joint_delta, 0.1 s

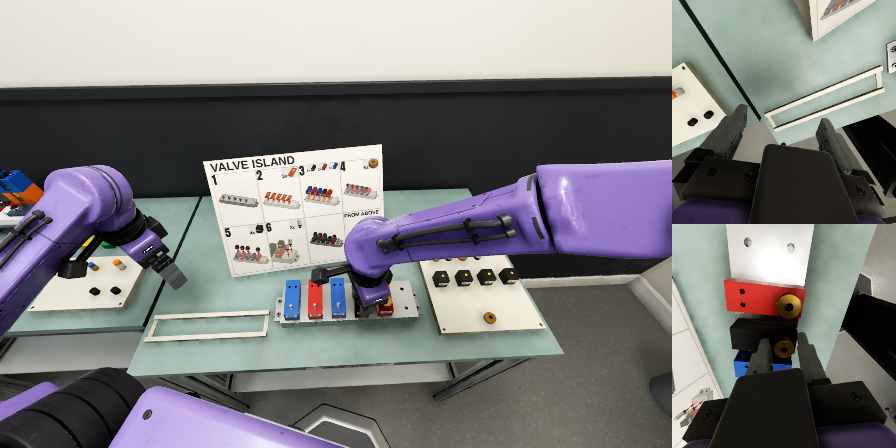R joints 139 -4 46 110 -25 -51 141, 375 24 80, 0 0 -100, -84 -54 0, 34. L joints 135 115 62 132 -35 -147 61, 311 437 148, 0 0 -100, -32 -95 0, 92. Torso joints 717. Base. Head 14 49. Camera 126 20 610, 64 16 -75, 25 -97 0

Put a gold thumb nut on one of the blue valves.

R503507506500502488490500 B500500500
